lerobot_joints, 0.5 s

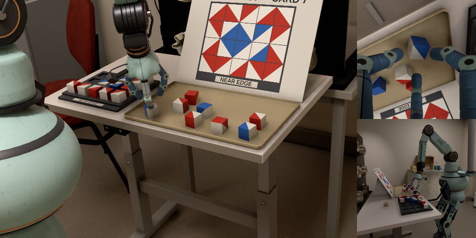R joints 9 36 133 -43 -14 -1, 382 -25 788, 26 11 -96, 77 58 28, 45, tips 0 -30 147, 27 15 146, -27 16 146. Torso joints 281. Base. Camera -538 -780 1312, 72 52 -45, 55 -83 -9
{"j1.pos": 8.7, "j2.pos": 36.2, "j3.pos": 132.8, "j4.pos": -43.2, "j5.pos": -14.4, "j6.pos": -1.4, "grip.pos": 32, "thumb_x.pos": 0.0, "thumb_y.pos": -30.5, "thumb_z.pos": 146.5, "index_x.pos": 26.8, "index_y.pos": 15.3, "index_z.pos": 146.4, "middle_x.pos": -26.6, "middle_y.pos": 15.6, "middle_z.pos": 146.5, "t1.pos": 280.9, "forward.pos": 0.0, "left.pos": 0.0, "turn_left.pos": 0.0}

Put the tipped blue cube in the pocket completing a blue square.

{"j1.pos": 2.5, "j2.pos": 36.6, "j3.pos": 127.5, "j4.pos": -24.5, "j5.pos": 0.6, "j6.pos": 0.2, "grip.pos": 32, "thumb_x.pos": 0.0, "thumb_y.pos": -30.5, "thumb_z.pos": 146.5, "index_x.pos": 26.1, "index_y.pos": 15.0, "index_z.pos": 146.5, "middle_x.pos": -25.8, "middle_y.pos": 15.3, "middle_z.pos": 146.5, "t1.pos": 280.9, "forward.pos": -0.2, "left.pos": 0.1, "turn_left.pos": 0.0}
